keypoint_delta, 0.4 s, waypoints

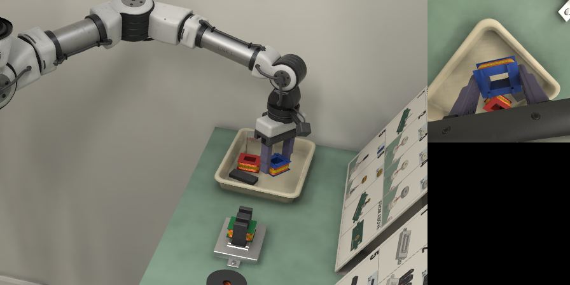R 199 842 1352, 0 100 0, -77 0 -64, 53. Camera 921, 4 51 86, 100 -7 0

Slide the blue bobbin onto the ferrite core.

R474456445506499479495499520
